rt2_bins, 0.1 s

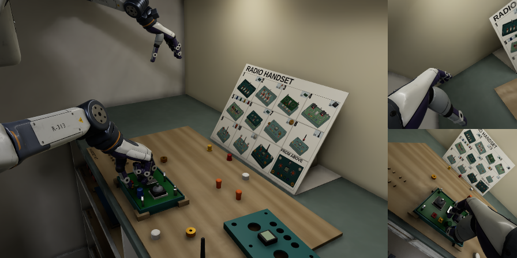R 304 -273 64, 0 0 -100, 100 0 0, 20, tips 15 29 124, 25 63 125, 6 66 124, -10 41 58, -22 41 52. L 664 167 268, 0 0 -100, -100 1 0, 96, tips 15 12 123, 21 -106 124, 4 -106 125, -13 -106 122, -28 -104 102. Base. Camera 21 -934 509, 53 75 -39, 82 -58 0

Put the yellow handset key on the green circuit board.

0 138 131 132 128 128 128 176 128 128 128 128 127 128 128 128 128 128 128 131 129 127 131 128 128 128 128 128 128 0 128 128 128 128 128 128 128 128 128 128 128 128 128 128 128 128 128 128
